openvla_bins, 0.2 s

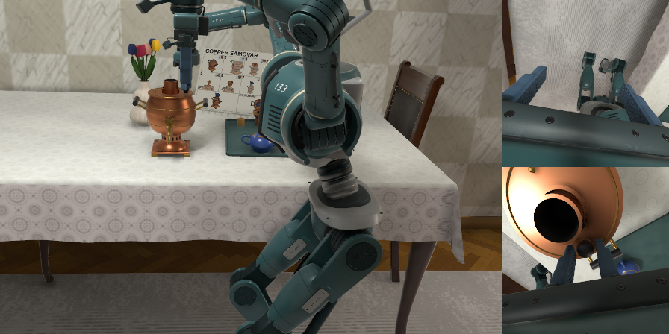R -227 -286 1892, -5 93 36, 30 -33 89, 30. L -135 -200 1128, -5 93 37, -10 -37 92, 110. Base. Camera 1466, 5 -93 -37

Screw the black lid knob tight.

128 127 129 132 52 98 69 128 128 128 128 128 128 255 128 128 128
